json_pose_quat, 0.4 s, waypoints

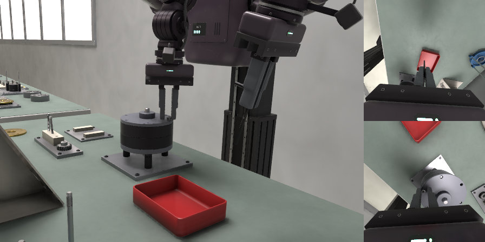R 378 126 136, 0 0 -100, 82 -57 0, 16. L 459 428 222, 4 -26 -97, 99 14 0, 5. Base. Camera 855 725 293, -64 -74 -22, -76 65 4
{"right": {"position": [0.378, 0.126, 0.136], "rotation": [0.002, 0.887, 0.462, -0.002], "gripper": 0.016}, "left": {"position": [0.459, 0.428, 0.222], "rotation": [0.098, 0.649, 0.750, -0.086], "gripper": 0.005}, "base": [0.000, 0.000, 0.000]}

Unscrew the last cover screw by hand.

{"right": {"position": [0.378, 0.126, 0.135], "rotation": [0.002, 0.886, 0.463, 0.000], "gripper": 0.008}, "left": {"gripper": 0.000}}
